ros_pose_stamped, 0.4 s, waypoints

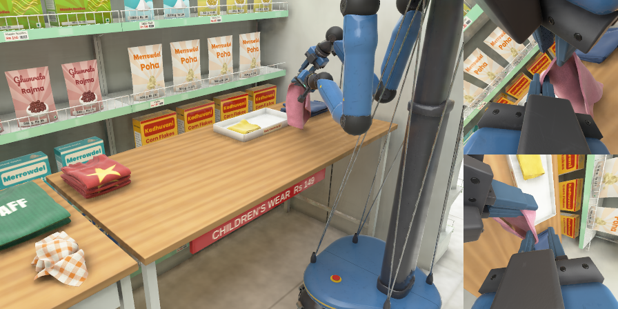R 465 -88 1093, 63 -2 -78, 78 -3 63, 30. L 471 -31 1064, 88 -42 -19, -42 -55 -72, 7. Base. Camera -518 1423 1454, 64 -66 -40, -72 -69 -1
right_pose: {position: {x: 0.4646, y: -0.0883, z: 1.0934}, orientation: {x: 0.678, y: 0.656, z: 0.232, w: 0.238}}
right_gripper: {position: 0.0300}
left_pose: {position: {x: 0.4706, y: -0.0306, z: 1.0639}, orientation: {x: -0.620, y: 0.460, z: -0.624, w: 0.120}}
left_gripper: {position: 0.0073}
base: {forward: 0.0000, left: 0.0000, turn_left: 0.000}

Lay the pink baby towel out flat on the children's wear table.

right_pose: {position: {x: 0.4642, y: -0.0885, z: 1.0936}, orientation: {x: 0.676, y: 0.659, z: 0.231, w: 0.236}}
right_gripper: {position: 0.0360}
left_pose: {position: {x: 0.4702, y: -0.0306, z: 1.0635}, orientation: {x: -0.620, y: 0.461, z: -0.624, w: 0.121}}
left_gripper: {position: 0.0072}
base: {forward: 0.0000, left: -0.0004, turn_left: 0.000}
